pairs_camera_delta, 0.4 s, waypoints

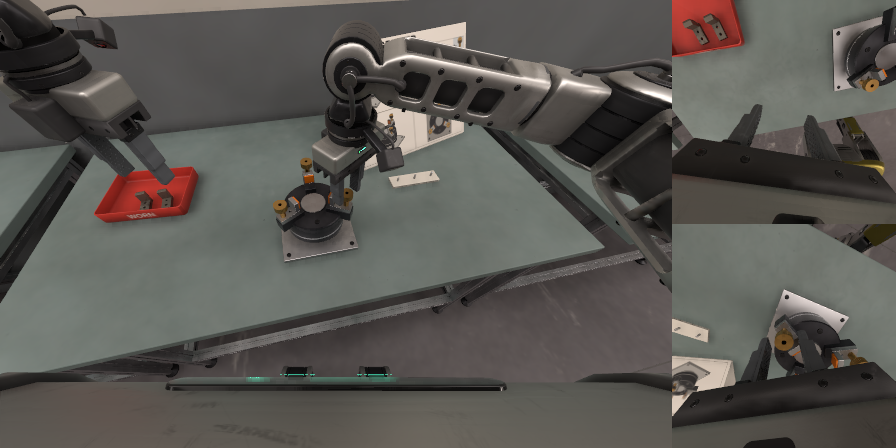R 20 -62 421, 0 56 83, -69 61 -40, 38. L -277 -77 321, 0 57 82, 97 20 -14, 60. Base. Head 0 55. Camera 1308, 0 -57 -82

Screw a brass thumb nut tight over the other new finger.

R: position x=+1 y=+0 z=+0 rotation rx=+0.0 ry=-16.5 rz=-23.5 | base forward=+0 left=+0 turn_left=+0.0
